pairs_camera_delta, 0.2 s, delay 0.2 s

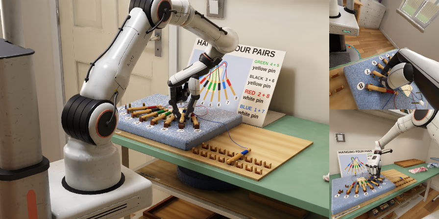R 64 16 1858, -1 98 22, -99 -4 12, 0, tips 22 53 176, 22 82 178, 9 64 88, -15 61 80, -31 59 72. Camera 713, 0 -94 -33

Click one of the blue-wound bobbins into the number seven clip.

position x=+0 y=+8 z=+3 thumb thumb_x=+2 thumb_y=+15 thumb_z=-5 index index_x=+2 index_y=-14 index_z=-5 middle middle_x=+0 middle_y=+0 middle_z=+0 ring ring_x=+0 ring_y=+0 ring_z=+0 little little_x=+1 little_y=-1 little_z=+0
